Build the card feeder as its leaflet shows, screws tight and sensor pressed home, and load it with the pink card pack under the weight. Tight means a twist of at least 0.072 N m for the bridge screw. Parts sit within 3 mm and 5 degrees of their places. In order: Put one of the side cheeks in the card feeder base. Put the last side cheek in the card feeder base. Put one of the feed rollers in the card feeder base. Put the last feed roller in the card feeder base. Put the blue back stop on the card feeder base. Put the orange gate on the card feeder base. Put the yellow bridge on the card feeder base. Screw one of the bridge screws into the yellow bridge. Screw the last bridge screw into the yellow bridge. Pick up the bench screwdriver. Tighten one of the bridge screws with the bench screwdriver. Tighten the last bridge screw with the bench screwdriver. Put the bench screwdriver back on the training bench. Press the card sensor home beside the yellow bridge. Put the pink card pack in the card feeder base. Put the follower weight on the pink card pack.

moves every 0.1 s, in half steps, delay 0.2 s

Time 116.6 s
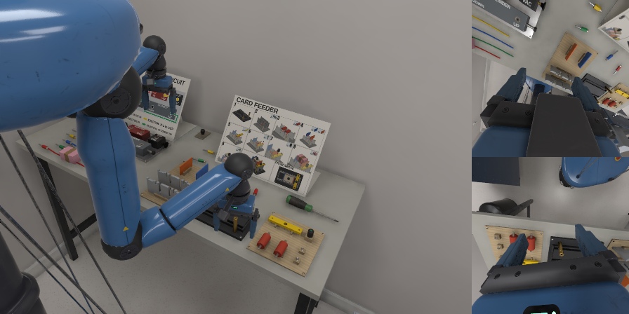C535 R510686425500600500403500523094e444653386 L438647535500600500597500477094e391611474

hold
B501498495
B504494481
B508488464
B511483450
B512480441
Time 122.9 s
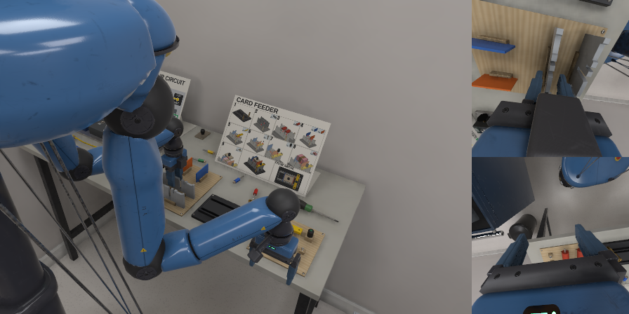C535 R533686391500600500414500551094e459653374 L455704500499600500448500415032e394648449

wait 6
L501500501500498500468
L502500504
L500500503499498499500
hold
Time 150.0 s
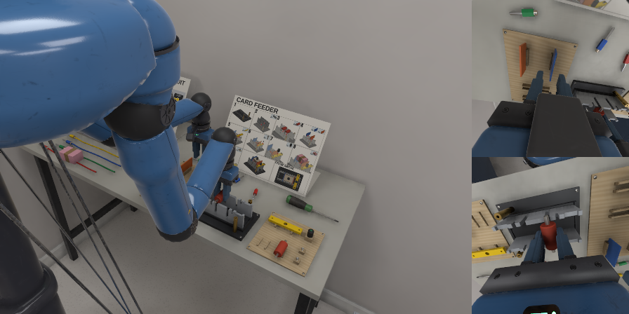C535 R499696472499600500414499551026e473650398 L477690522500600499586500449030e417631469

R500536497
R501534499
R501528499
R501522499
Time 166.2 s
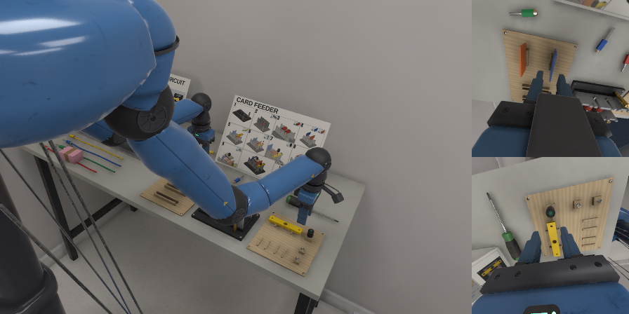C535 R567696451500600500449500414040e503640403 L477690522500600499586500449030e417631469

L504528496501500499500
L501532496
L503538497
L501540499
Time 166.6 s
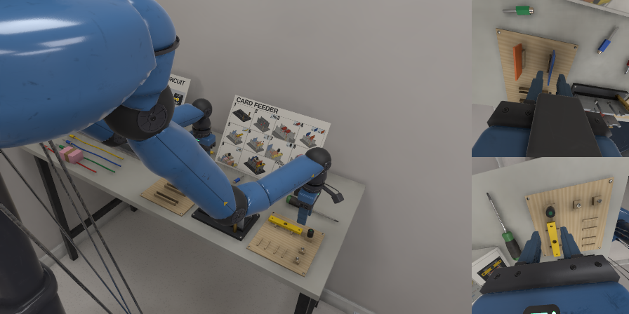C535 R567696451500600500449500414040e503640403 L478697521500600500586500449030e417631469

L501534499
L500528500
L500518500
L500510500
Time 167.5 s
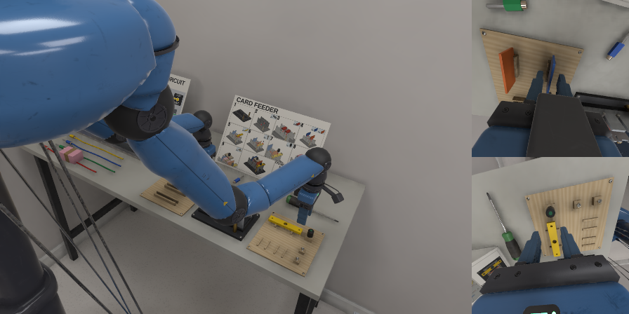C535 R567696451500600500449500414040e503640403 L479706521500600500586500449030e419629470

hold
hold
hold
hold
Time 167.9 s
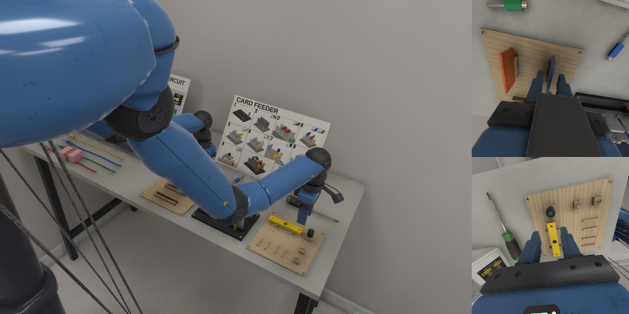C535 R567696451500600500449500414040e503640404 L479706521500600500586500450020e419629470

hold
hold
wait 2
L499492499
L500482497
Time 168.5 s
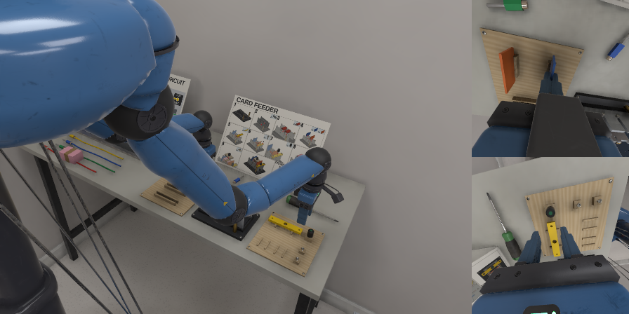C535 R567696451500600500449500414040e503640404 L479706521500600500586500450003e419629470

L500466497
L501454496
L505448486
L510448474499502501500
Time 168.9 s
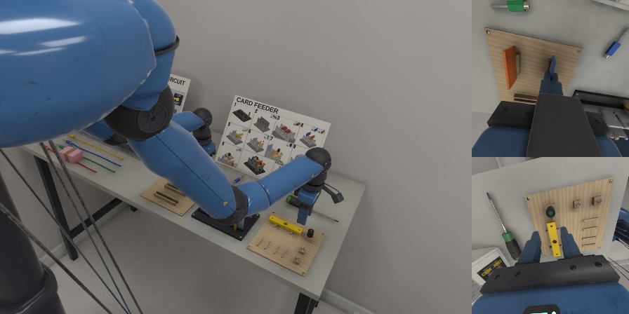C535 R567696451500600500449500414040e503640404 L479701520500600500586500450003e417631469

L515454457
L520460445
L522466437
L522472434
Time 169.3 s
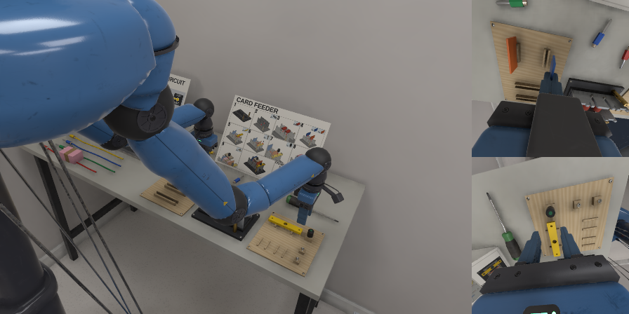C535 R567696451500600500449500414040e503640404 L481690513500600500586500449003e417633464

L524482432
L524490432
L525498431
L525500431
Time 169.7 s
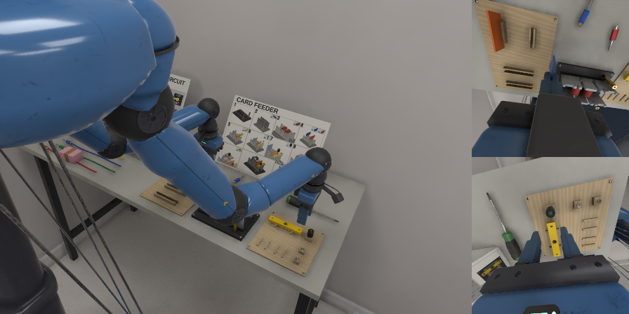C535 R567696451500600500449500414040e503640404 L486685499500600500586500449003e418635457

L525498431
L524500432
L521502441
L518504454
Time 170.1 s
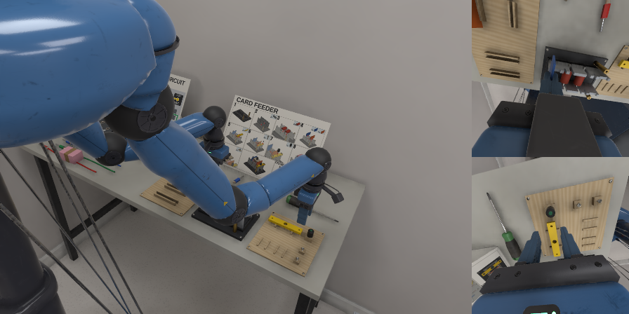C535 R567696451500600500449500414040e503640404 L492685483500600500586500449003e420637451

L510508474
L502508491
L499506499
hold
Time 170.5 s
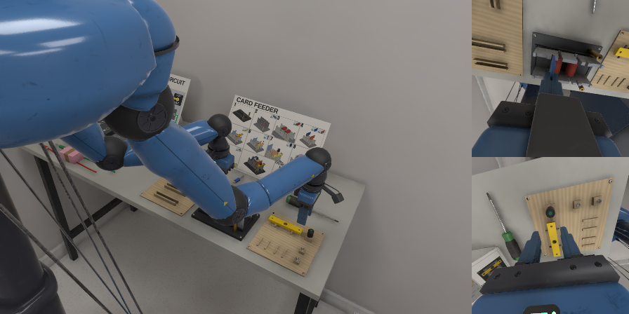C535 R567696451500600500449500414040e503640404 L495686475500600499586500449003e420637448

hold
hold
hold
hold
hold
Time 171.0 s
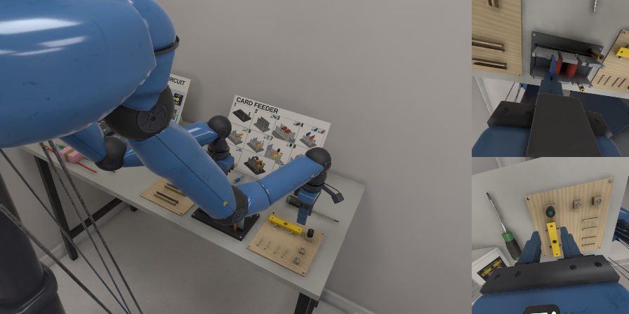C535 R567696451500600500449500414040e503640404 L495687475500600499586500449003e420637448

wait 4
L500500500
L499504501
L499506501
L499512499
L499518499
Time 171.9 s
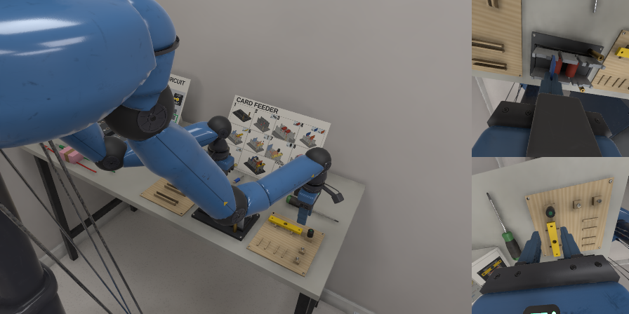C535 R567696451500600500449500414040e503640403 L495687475500600499586500449003e420637448

L499520499
L499516499
L500512500
L500510500
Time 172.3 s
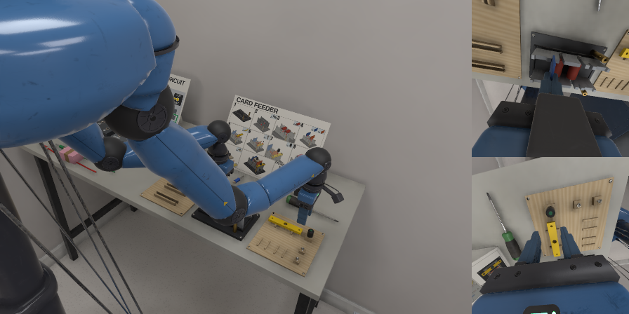C535 R567696451500600500449500414040e503640403 L495691475500600499586500449003e420637448

L500508500
hold
hold
L500500500
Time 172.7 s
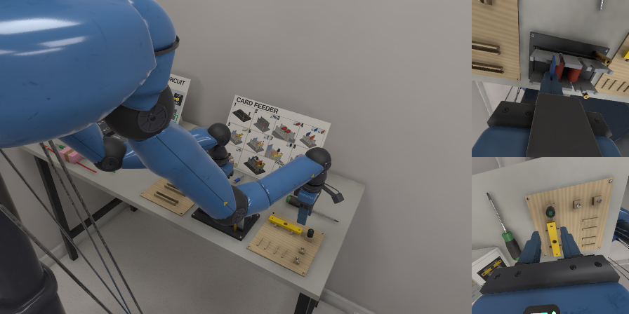C535 R567696451500600500449500414040e503640403 L495693475500600499586500449003e420637448

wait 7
L500500500500500500523
hold
hold
hold
hold
hold
hold
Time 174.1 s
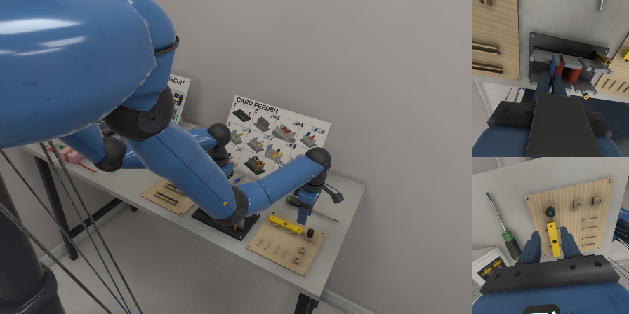C535 R567696451500600500449500414040e503640404 L495693475500600499586500449026e420637448

hold
L499490499
L499480499
L500466500
L497456506
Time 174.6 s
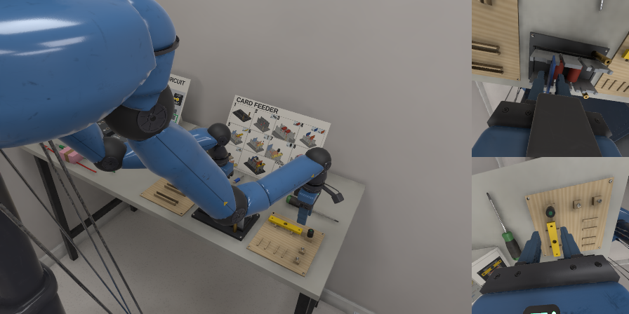C535 R567696451500600500449500414040e503640404 L495692475500600499586500449026e420637448

L486464525
L470480545
L462494560
L459500566
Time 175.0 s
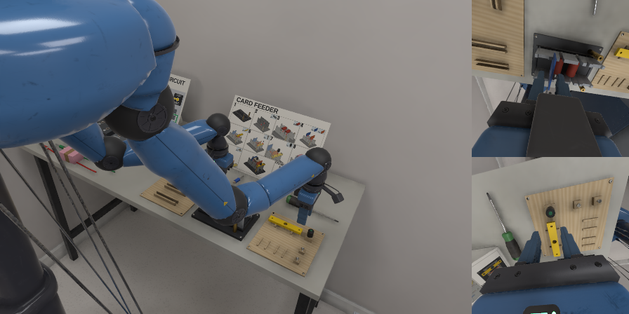C535 R567696451500600500449500414040e503640404 L493684479500600499586500449026e418638450

L458502567
L458504567
L457508569
L457510569
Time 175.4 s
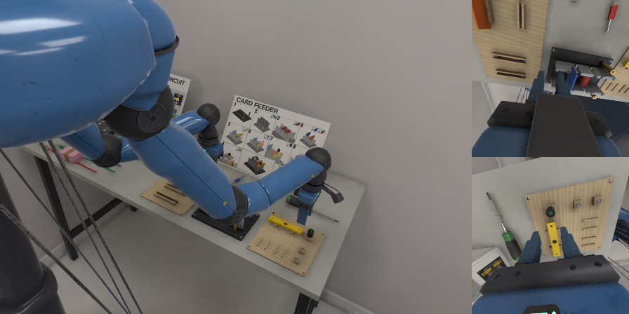C535 R567696451500600500449500414040e503640404 L484684493500600499586500449026e414638455

L460514569
L460518569
L460522569
L460522569
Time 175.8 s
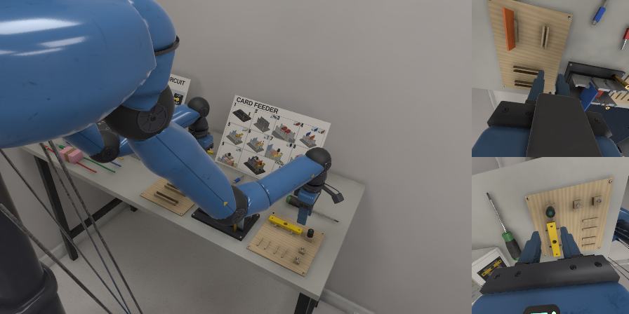C535 R567696451500600500449500414040e503640403 L475687509500600499586500449026e411638461

L461520567
L462522563
L467532554
L475540542
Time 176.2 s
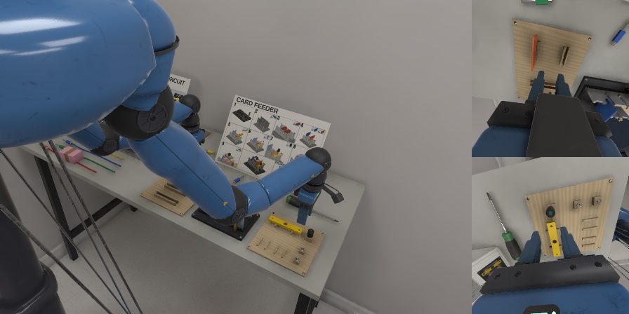C535 R567696451500600500449500414040e503640403 L466692524500600499586500449026e409636468

L487546520
L496548504
L499536499
L499520499
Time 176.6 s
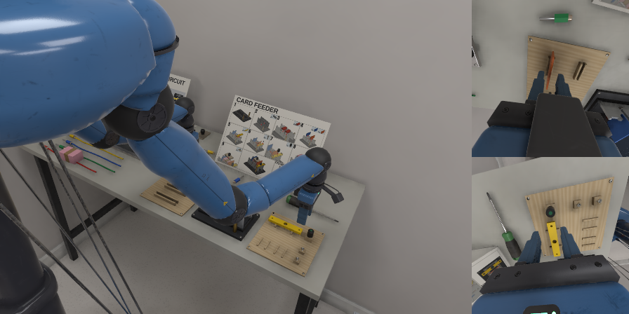C535 R567696451500600500449500414040e503640404 L461702531500600499586500449026e409634472

L500508500
L500502500
hold
hold
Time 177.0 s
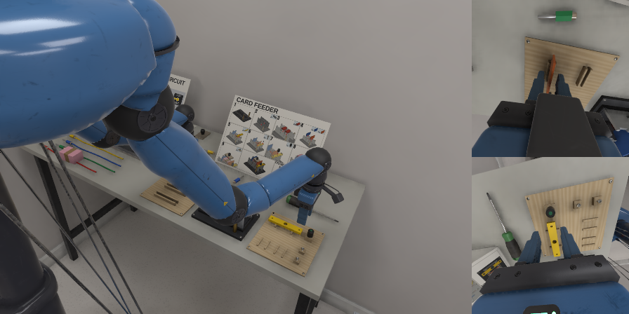C535 R567696451500600500449500414040e503640403 L461706531500600499586500449026e409634472

L500498500500500500474
hold
hold
hold
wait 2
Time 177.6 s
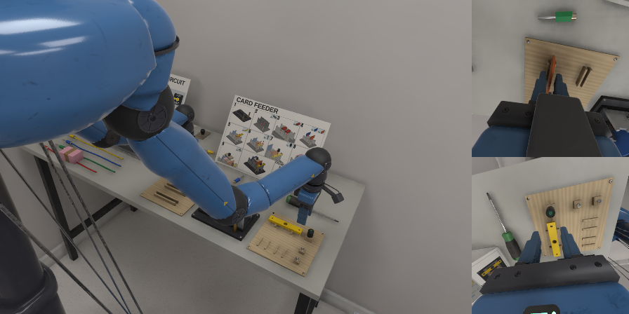C535 R567696451500600500449500414040e503640404 L461706531500600499586500449004e409634472

hold
hold
L499492499
L500480497
L501466499
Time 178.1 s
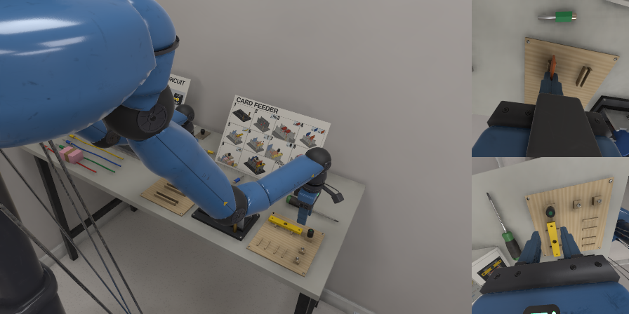C535 R567696451500600500449500414040e503640404 L461705531500600499586500449003e409634472

L504454496
L518450484
L534454469
L549464455
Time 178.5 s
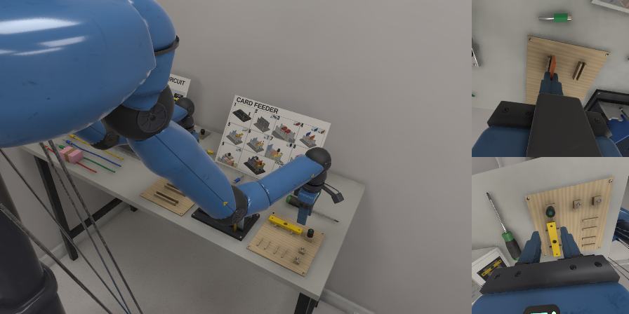C535 R567696451500600500449500414040e503640404 L463696529500600499586500449003e409635470

L558474448
L561478445
L562478446
L562480446
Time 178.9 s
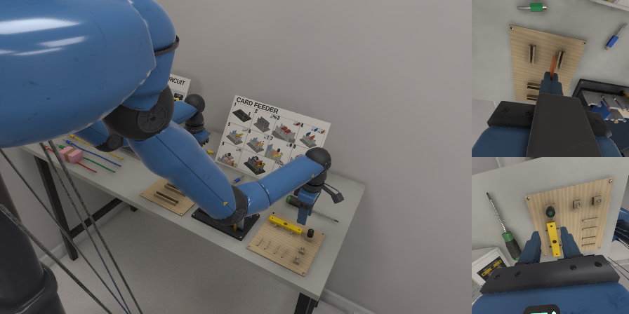C535 R567696451500600500449500414040e503640404 L475690518499600499586500449003e414634466

L561482445
L562482446
L567484450
L568492451
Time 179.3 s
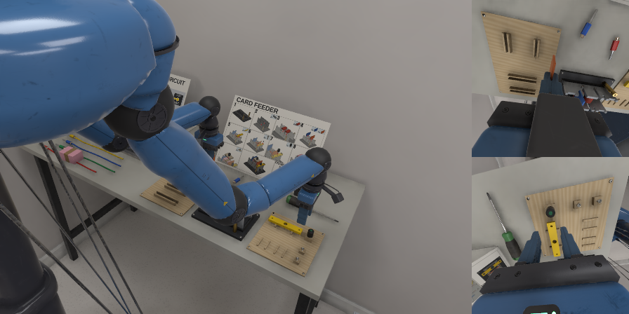C535 R567696451500600500449500414040e503640404 L489686506500600499586500449003e422631463

L570498453
L571498454
L570498455
L567500453
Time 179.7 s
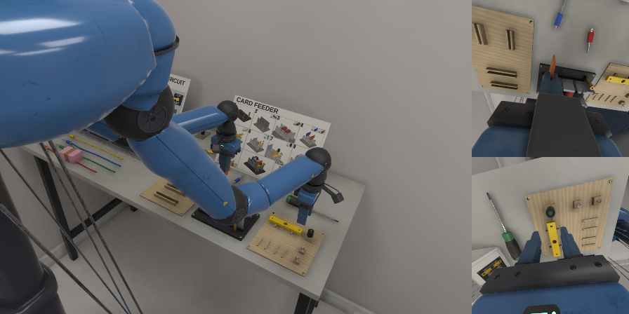C535 R567696451500600500449500414040e503640404 L504685496499600499586500449003e433622461

L561500450
L540498441
L515498433
L491500424
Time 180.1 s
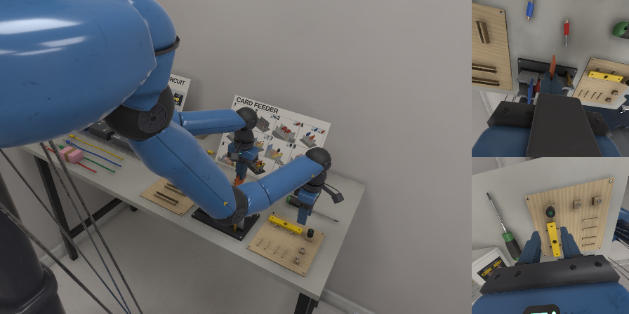C535 R567696451500600500449500414040e503640404 L517685485499600499586500449003e443612457

R499498499 L476500419
L474504430
L482504449
L490508472
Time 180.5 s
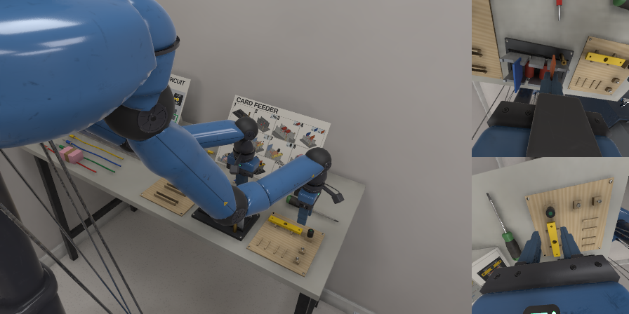C535 R567696451500600500449500414040e503640403 L514685468500600500586500449003e436624448

L497508492
L500506500
hold
hold
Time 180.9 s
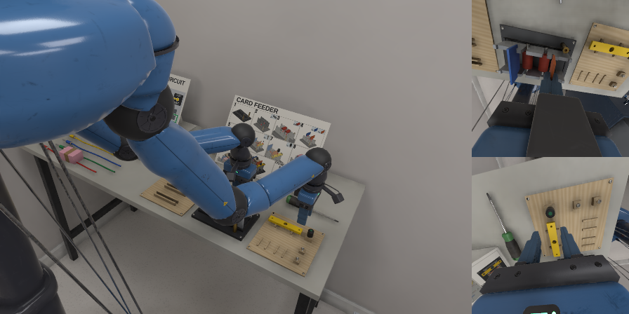C535 R567696451500600500449500414040e503640403 L512687465500600499586500449003e435626446

hold
hold
hold
hold
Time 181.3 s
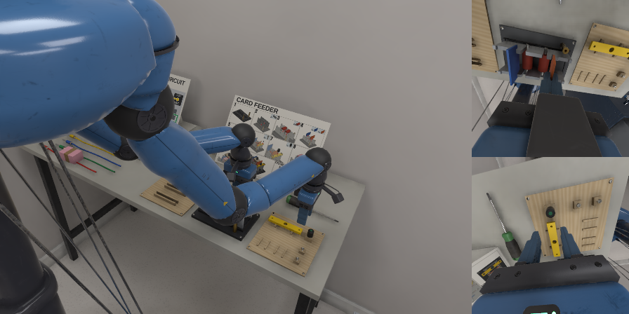C535 R567696451500600500449500414040e503640403 L512687465500600499586500449003e435626446

hold
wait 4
L499502499
L499504499
L499506499
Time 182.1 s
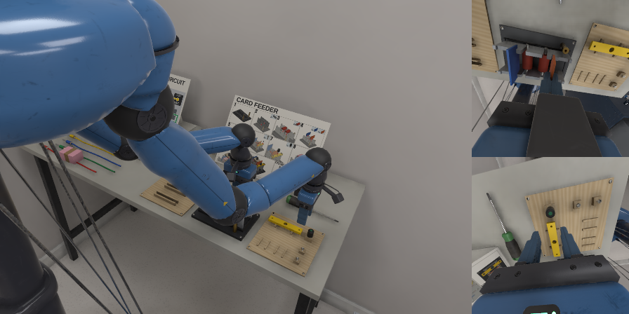C535 R567696451500600500449500414040e503640403 L512687465500600499586500449003e435626446

L499510499
L499516499
L500518500
L500518500
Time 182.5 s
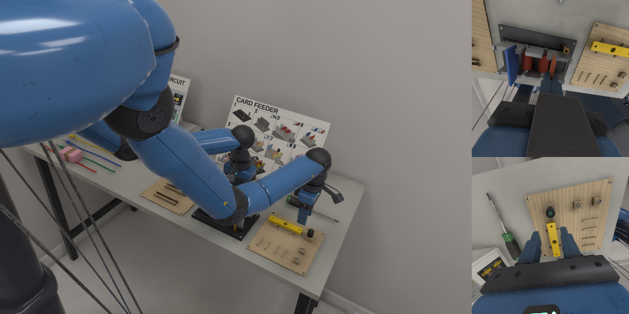C535 R567696451500600500449500414040e503640403 L512689464500600499586500449003e435626446

L500514500
L500510500
L500506500
L500504500
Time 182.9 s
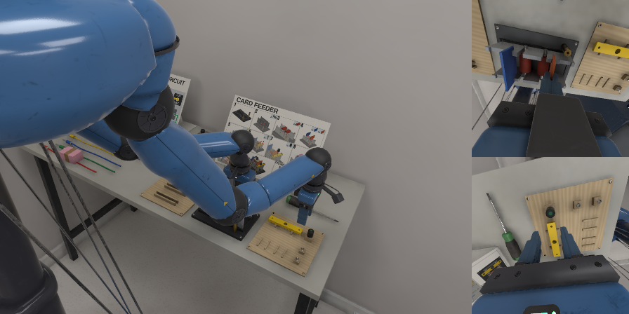C535 R567696451500600500449500414040e503640403 L512693464500600499586500449003e435625446

hold
hold
L500502500500500500523
hold
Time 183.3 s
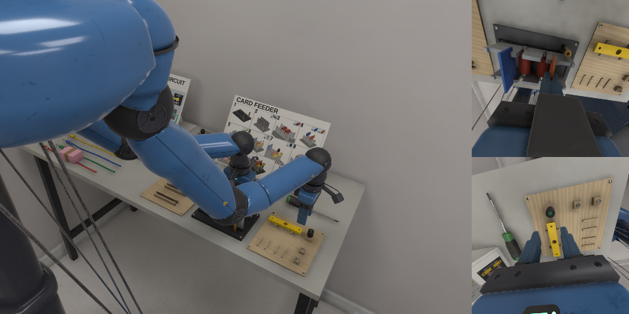C535 R567696451500600500449500414040e503640403 L512693465500600499586500449003e435625446

hold
hold
hold
hold
hold
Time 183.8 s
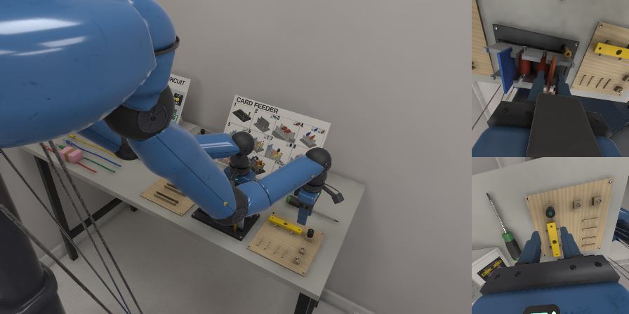C535 R567696451500600500449500414040e503640403 L512693465500600499586500449026e435625446

hold
L500492500
L500484500
L499468499
L497454503500500500524
L488456519
